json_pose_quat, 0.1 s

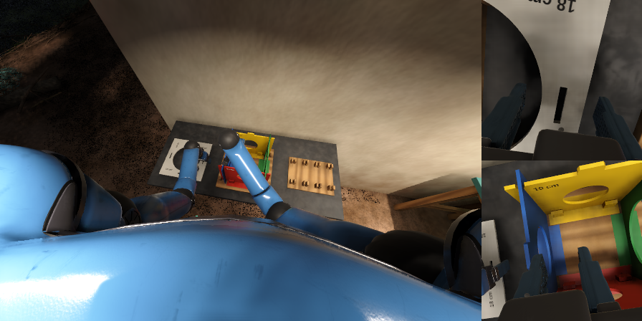R 516 89 1046, 46 -2 -89, -5 -100 0, 36. L 524 310 806, 17 -1 -99, -5 -100 0, 76. Base. Camera 93 9 1725, 45 6 -89, 13 -99 0
{"right": {"position": [0.516, 0.089, 1.046], "rotation": [0.004, 0.971, -0.023, 0.239], "gripper": 0.036}, "left": {"position": [0.524, 0.310, 0.806], "rotation": [0.002, 0.996, -0.024, 0.086], "gripper": 0.076}, "base": [0.000, 0.000, 0.000]}

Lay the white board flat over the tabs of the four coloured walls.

{"right": {"position": [0.508, 0.038, 1.052], "rotation": [0.008, 0.969, -0.023, 0.244]}, "left": {"position": [0.523, 0.308, 0.792], "rotation": [0.001, 0.996, -0.024, 0.090], "gripper": 0.036}}
